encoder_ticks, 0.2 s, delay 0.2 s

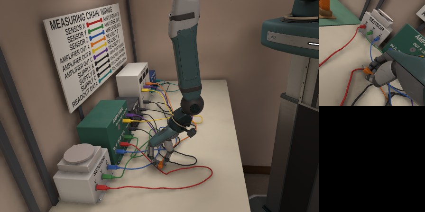R joints 18 80 105 -43 11, 509 -127 15, 6 11 -99, 89 -46 0, 8, tips 16 39 122, 23 63 125, 6 61 124. Torso joints 849. Base. Camera 751 503 567, -34 -83 -44, -91 41 -9
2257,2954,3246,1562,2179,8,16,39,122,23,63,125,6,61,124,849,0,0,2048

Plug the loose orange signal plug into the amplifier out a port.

2254,2937,3270,1556,2177,0,19,68,107,21,44,118,5,45,116,848,0,0,2048
